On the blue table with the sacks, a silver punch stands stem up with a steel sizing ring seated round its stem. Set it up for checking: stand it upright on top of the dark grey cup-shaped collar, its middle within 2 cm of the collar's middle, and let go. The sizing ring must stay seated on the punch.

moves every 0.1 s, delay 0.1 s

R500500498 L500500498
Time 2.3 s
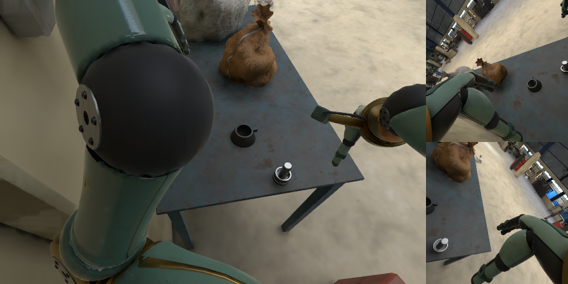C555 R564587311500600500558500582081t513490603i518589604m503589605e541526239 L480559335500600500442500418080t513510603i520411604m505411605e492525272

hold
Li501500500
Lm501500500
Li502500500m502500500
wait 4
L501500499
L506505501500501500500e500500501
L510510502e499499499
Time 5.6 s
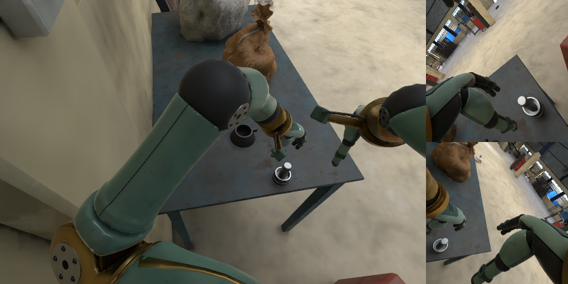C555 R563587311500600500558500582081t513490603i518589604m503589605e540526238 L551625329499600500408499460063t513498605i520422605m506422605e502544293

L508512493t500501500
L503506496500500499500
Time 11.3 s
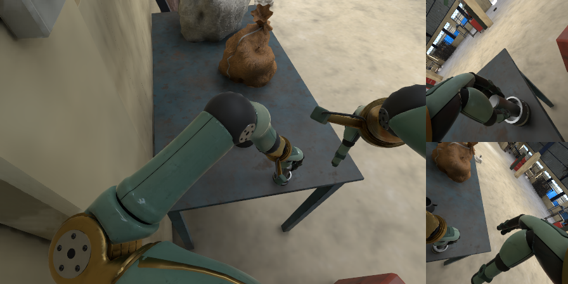C555 R563587311500600500558500582081t513490603i518589604m503589605e541526239 L555645328500600500408500461016t512476604i520446605m505448605e506558299

hold
hold
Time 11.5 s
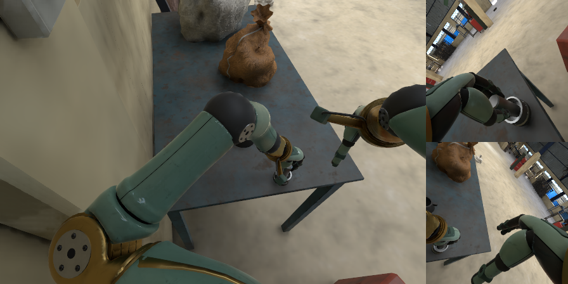C555 R563587311500600500558500582081t513490603i518589604m503589605e541526239 L555645328500600500408500461016t512476604i520446605m505448605e506558300

hold
L498496497
L498491498
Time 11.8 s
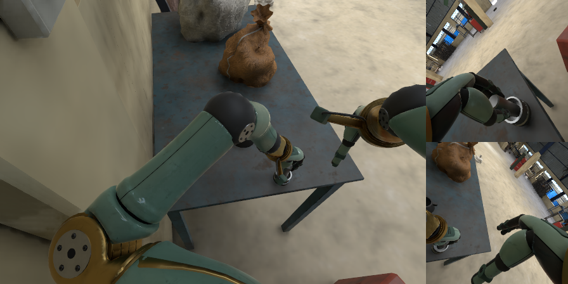C555 R563587311500600500558500582081t513490603i518589604m503589605e540526238 L555644328500600500408500461016t512476604i520446605m505448605e505558300

L496487500500500500500
L493484501e470498525
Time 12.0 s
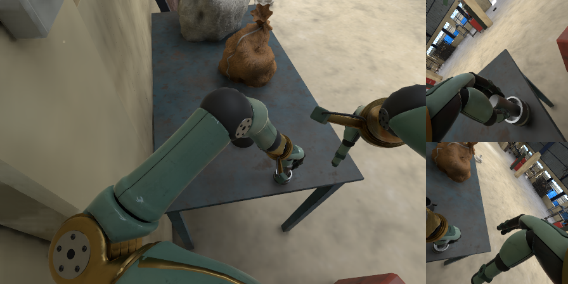C555 R563587310500600500558500582081t513490603i518589604m503589605e540526238 L554642328500600500408499461016t512475604i520446605m505448605e502556301

L490480506e458506533
L486480512t503478492i498513496m500508496e458510530
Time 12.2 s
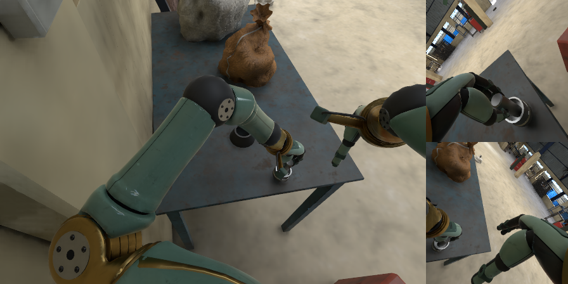C555 R563586310500600500558500582081t513490603i518589604m503589605e540526238 L553637331500600500408500461015t512475604i520445605m504449604e493555308

L482483516e464513524
L482484520e468515518
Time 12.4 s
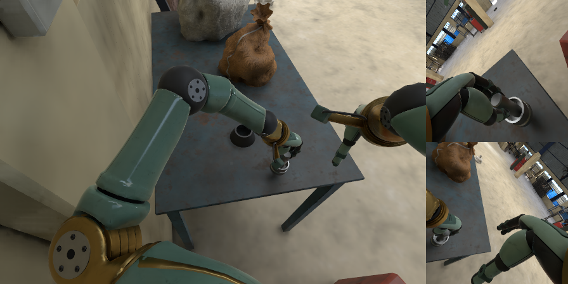C555 R563587310500600500558500582081t513490603i518589604m503589605e540526238 L550634335500600500408500461015t512475604i520445605m504449604e485557313

L479485525e470517515
L477485528
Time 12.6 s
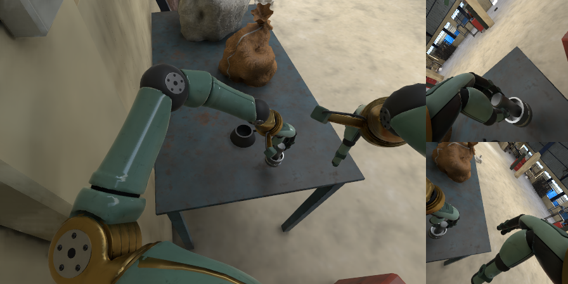C555 R563586310500600500558500582081t513490603i518589604m503589605e541526237 L545630341500600500408500461015t513475604i520445605m504449604e478560316

L476488530
L476491531
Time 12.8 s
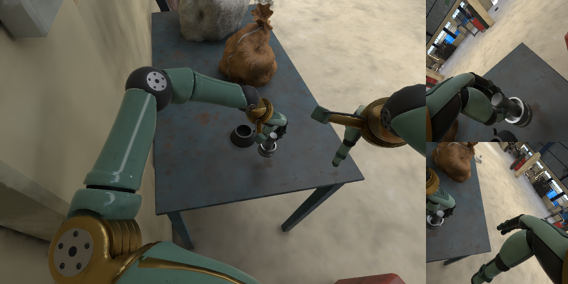C555 R563587310500600500558500582081t513490603i518589604m503589605e541526237 L540628348500600499408500461015t513475604i520445605m504449604e472563317

L477493529
L479495526
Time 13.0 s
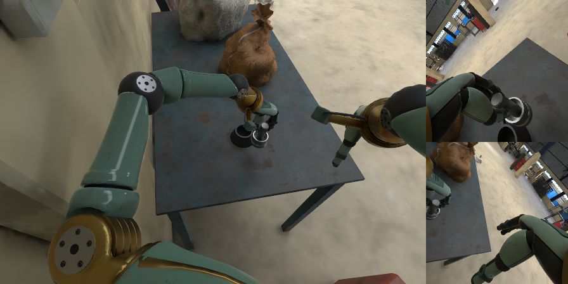C555 R563587310500600500558500582081t513490603i518589604m503589605e541526237 L535627355500600499408500461015t513475604i520445605m504449604e469566318

L483498522
L486500518
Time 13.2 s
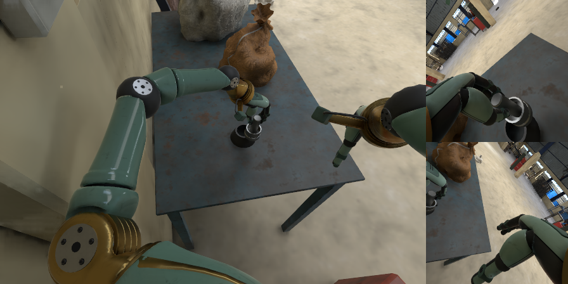C555 R563587310500600500558500582081t513490603i518589604m503589605e541526237 L531627361500600499408500461015t513475604i520445605m504449604e469569319

L489503513
L491505508
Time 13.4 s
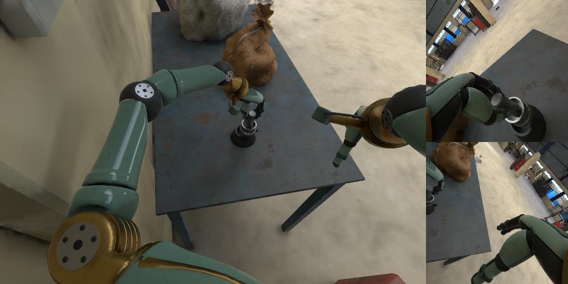C555 R564587310500600500558500582081t513490603i518589604m503589605e541526237 L528628365500600499408500461015t513475604i520445605m504449604e469571319

L494506503
L497504499
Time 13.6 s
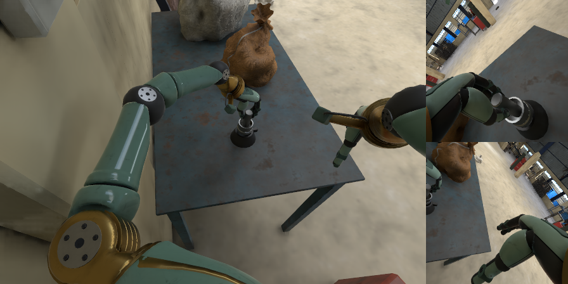C555 R563587310500600500558500582081t513490603i518589604m503589605e541526237 L527630367500600499408500461015t513475604i520445605m504449604e470573319

L499502497
Lt503479492i498514495m500508497
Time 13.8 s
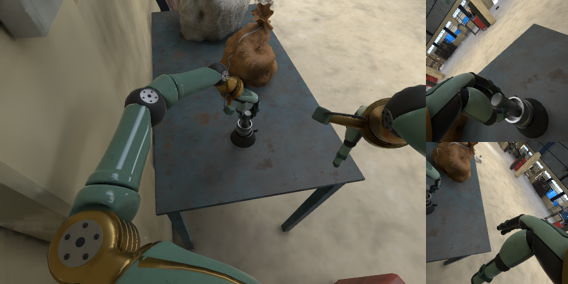C555 R563587310500600500558500582081t513490603i518589604m503589605e541525237 L527631367500600500408500461015t513475604i520445605m504449604e470574319

hold
L499497496
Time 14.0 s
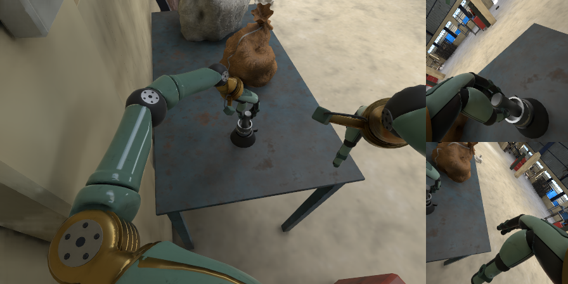C555 R563587310500600500558500582081t513490603i518589604m503589605e541525237 L527631367500600500408500461014t513475604i521445605m505450605e470574319

hold
hold
L499496496
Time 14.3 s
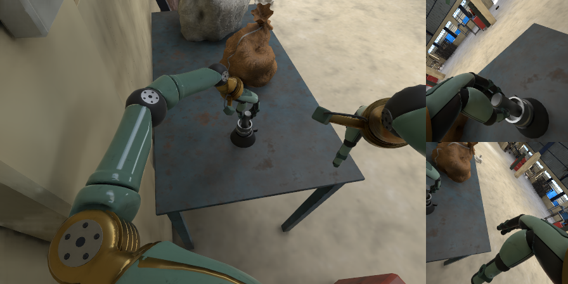C555 R563587310500600500558500582081t513490603i518589604m503589605e541526237 L527631367500600500408500461014t513475604i521445605m505450605e470574319

hold
hold
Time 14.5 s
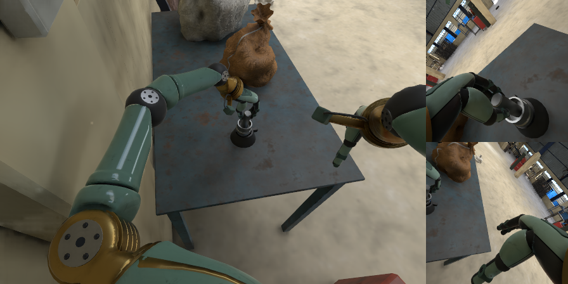C555 R563587310500600500558500582081t513490603i518589604m503589605e541526237 L527631367500600500408500461014t513475604i521445605m505450605e470574319

L500497495
hold
L499497496
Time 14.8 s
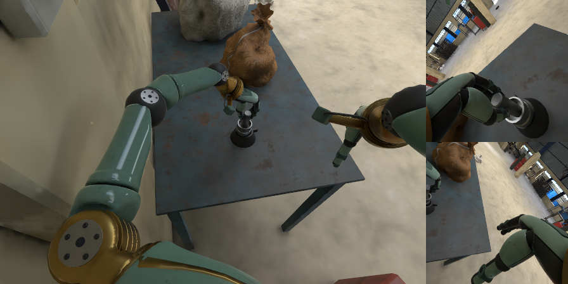C555 R563587310500600500558500582081t513490603i518589604m503589605e541526237 L527631367500600500408500461014t513475604i521445605m505450605e470574319

L499498496
L499500495
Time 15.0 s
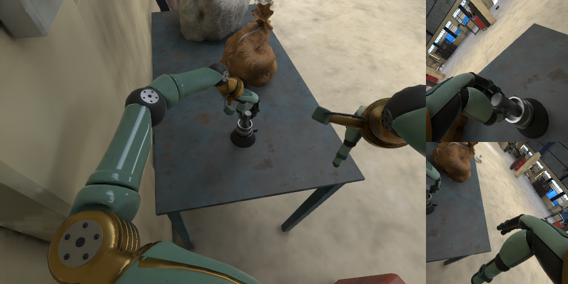C555 R563587310500600500558500582081t513490603i518589604m503589605e541526237 L527631367500600500408500461014t513475604i521445605m505450605e470574319

L499502494
L498502494
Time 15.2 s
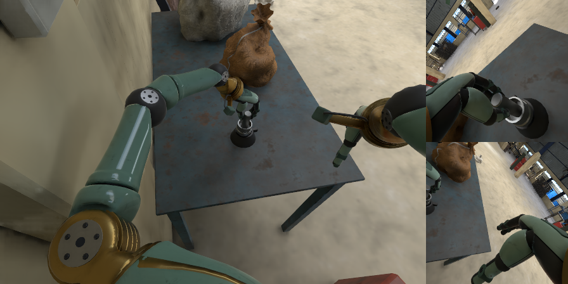C555 R563587310500600500558500582081t513490603i518589604m503589605e541526237 L527632367500600500408500461014t513475604i521445605m505450605e470574319

L498502494t504479492i497515495m500507497
L499502495
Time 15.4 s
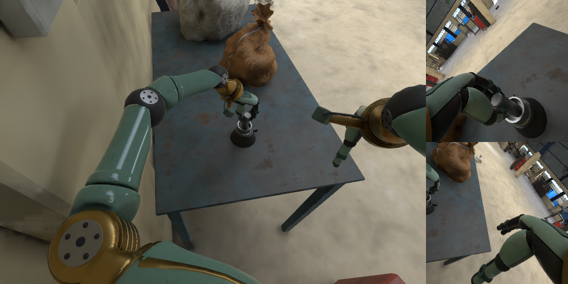C555 R563587310500600500558500582081t513490603i518589604m503589605e541526237 L527633366500600500408500461014t513475604i521445605m505450605e469574319

L500503495
L500504495
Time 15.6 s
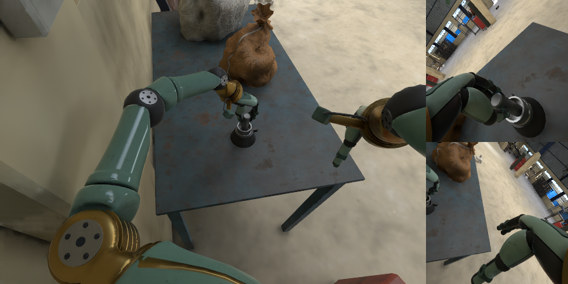C555 R563587310500600500558500582081t513490603i518589604m503589605e541526237 L527633366500600500408500461014t513475604i520445605m505450605e470575319

L500497496
hold
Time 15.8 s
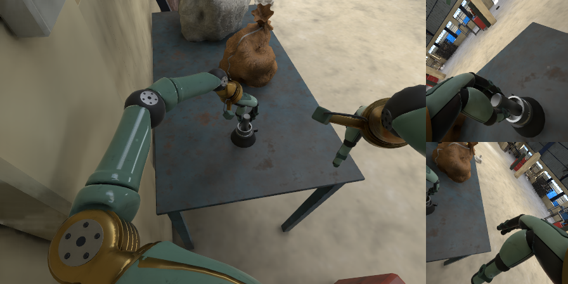C555 R564587310500600500558500582081t513490603i518589604m503589605e542526238 L527634367500600500408500461015t513475604i520446605m505450604e470575320

hold
hold
